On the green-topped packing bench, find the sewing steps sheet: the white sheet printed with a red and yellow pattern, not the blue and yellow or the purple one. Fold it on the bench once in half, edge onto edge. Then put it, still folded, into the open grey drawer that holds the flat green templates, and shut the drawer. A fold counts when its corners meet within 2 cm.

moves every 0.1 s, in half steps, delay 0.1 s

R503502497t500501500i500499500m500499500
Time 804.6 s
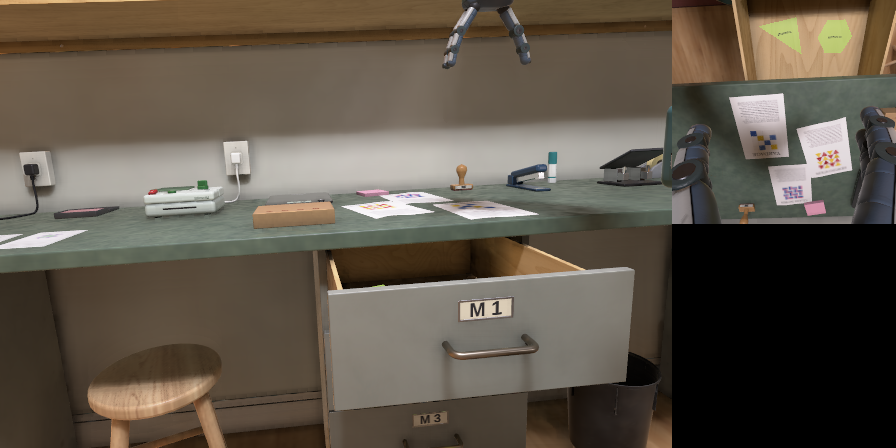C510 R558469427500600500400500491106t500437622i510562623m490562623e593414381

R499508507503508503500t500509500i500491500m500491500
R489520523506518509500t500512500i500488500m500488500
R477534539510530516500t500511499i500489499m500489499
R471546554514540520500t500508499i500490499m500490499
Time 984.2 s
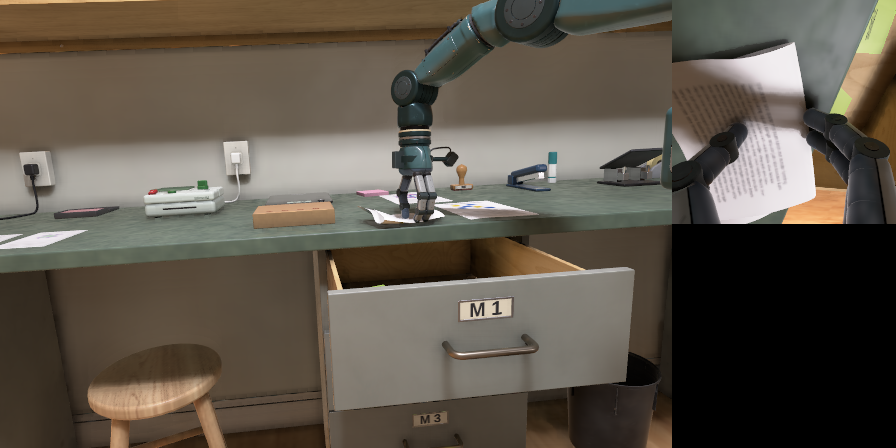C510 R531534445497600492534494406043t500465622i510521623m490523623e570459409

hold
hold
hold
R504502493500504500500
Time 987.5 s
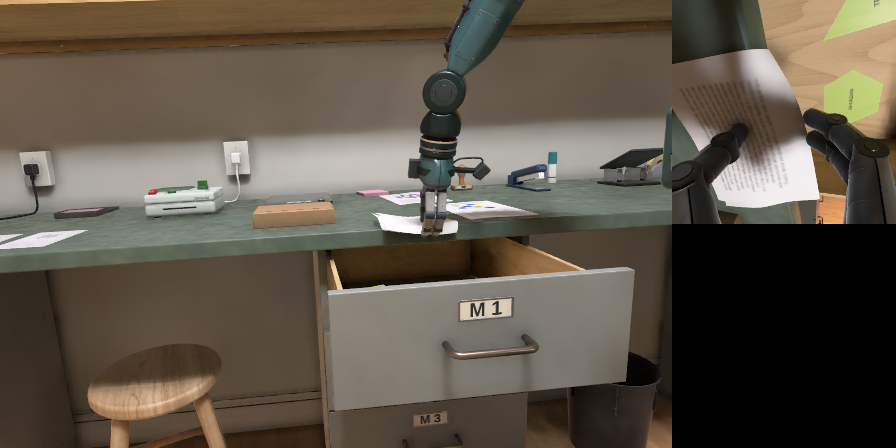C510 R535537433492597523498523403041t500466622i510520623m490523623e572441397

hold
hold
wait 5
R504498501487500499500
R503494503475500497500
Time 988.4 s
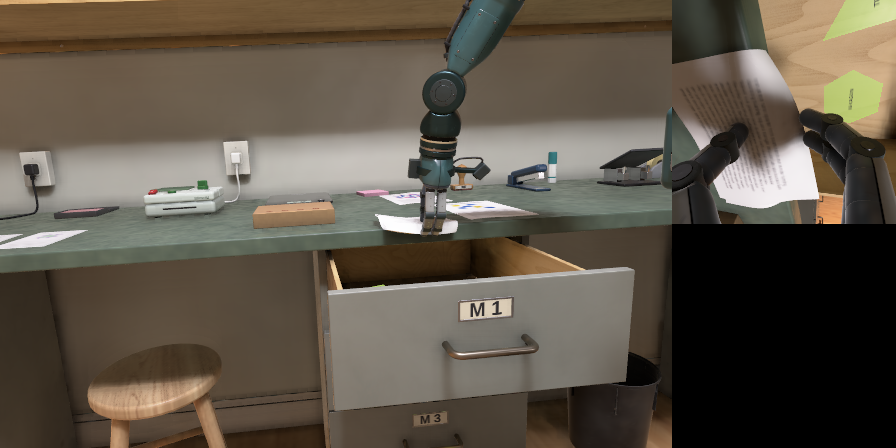C510 R535537433492597521498521402039t500466622i510518623m490521623e572441397

R501492501472500497500
R500492500472500497500
R500492500470500498500
R503500497501500501500
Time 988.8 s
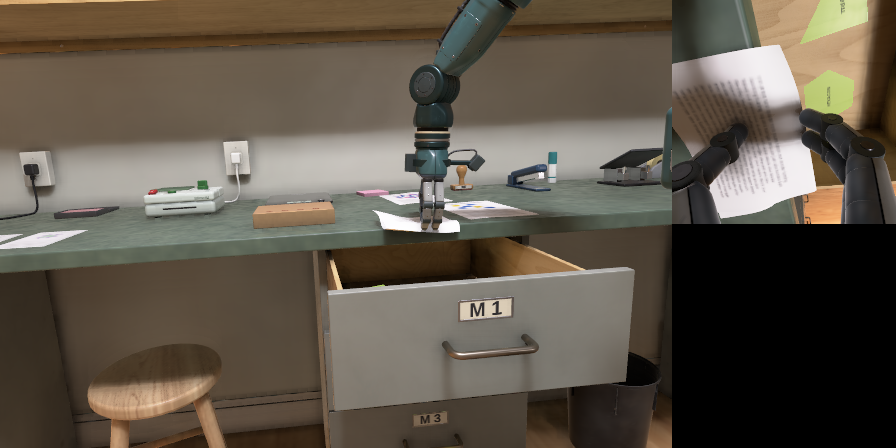C510 R535535434495600500498500400039t500466622i510518623m490520623e573444402

R503506497
R503502497506500500500
hold
hold
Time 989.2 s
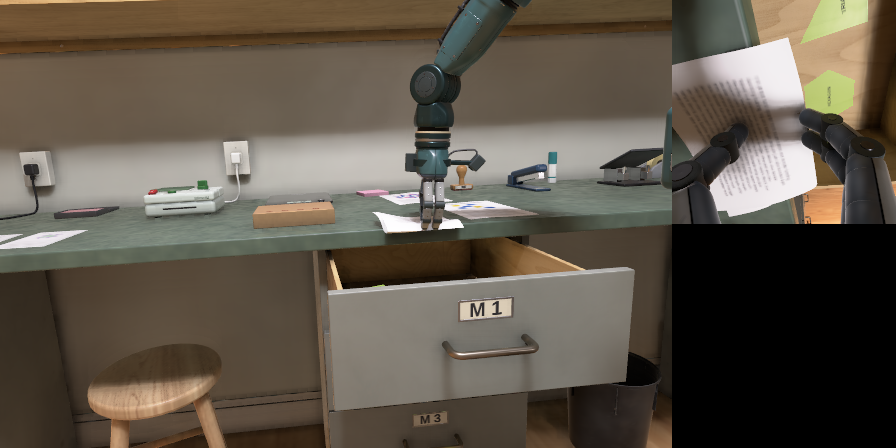C510 R535535434494600503498503400039t500466622i510518623m490520623e573444402

hold
R501498499492500500500
R500496500482500499500
R501496501479500498500
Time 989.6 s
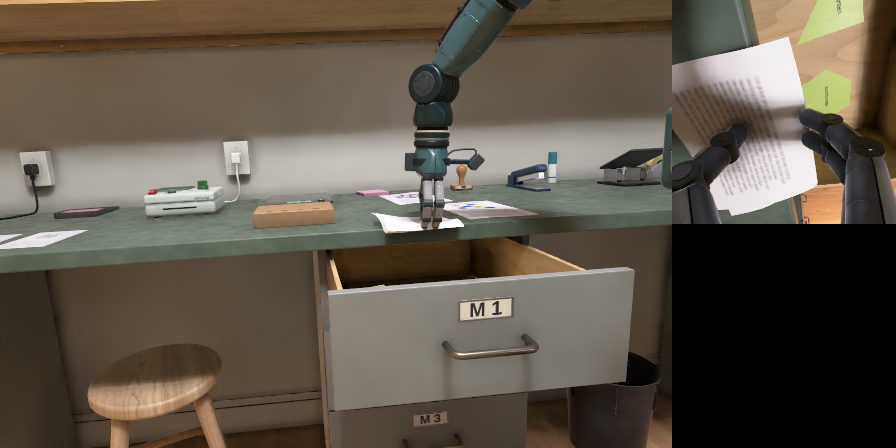C510 R535535434495600499498499400039t500466622i510518623m490520623e573445403

R501496501479500498500
R501496501479500498500
R501500499501500501500
R501504496510500501500
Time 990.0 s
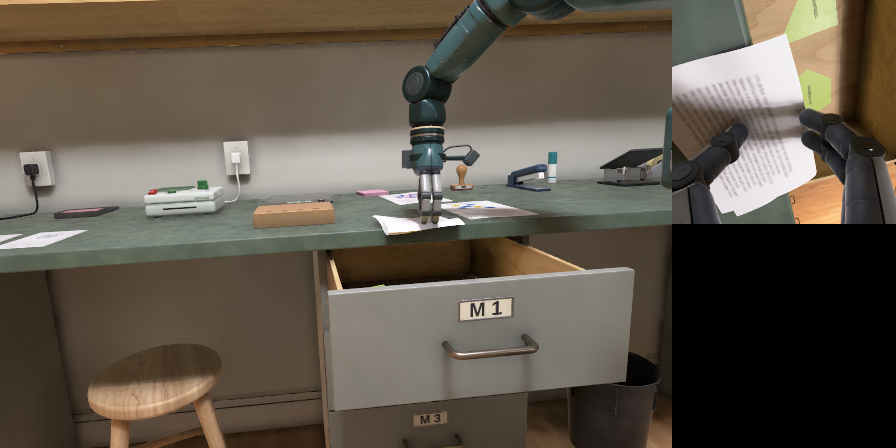C510 R535534434496599485497485401038t500466622i510518623m490520623e572450407

hold
hold
hold
hold
R503498500489500500500
